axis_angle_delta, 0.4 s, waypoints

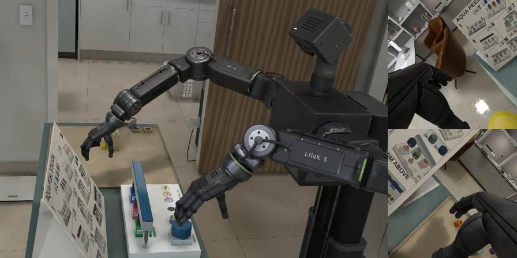R 634 -281 109, -1 1 -100, 99 17 -1, 66, tips 13 0 105, 20 78 105, 5 79 105, -8 34 55, -18 33 50. L 454 343 290, 0 0 -100, -100 0 0, 81, tips 13 10 103, 18 -89 104, 3 -90 105, -11 -90 102, -24 -88 86. Base. Camera 709 1143 836, -24 -89 -39, -97 21 11

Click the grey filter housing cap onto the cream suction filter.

right position: 1.1 -0.5 -4.6; rotation: -0.39 -0.81 -0.44 0.7; gripper: 6.6; thumb: 0.0 0.0 0.0; index: 0.0 0.0 0.0; middle: 0.0 0.0 0.0; ring: 0.0 0.0 0.0; little: 0.0 0.0 0.0
left position: -0.1 0.1 0.0
base: 0.0 0.0 0.0
